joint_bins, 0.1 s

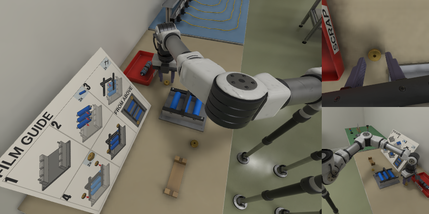R joints -41 100 99 99 81 80 -154, 758 -67 36, 0 0 -100, -99 -14 0, 40. Torso joints 602. Base. Camera 590 429 576, 22 -52 -82, -94 -33 -4

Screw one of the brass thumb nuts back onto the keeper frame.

129 127 129 127 129 127 128 93 128 128 128 128
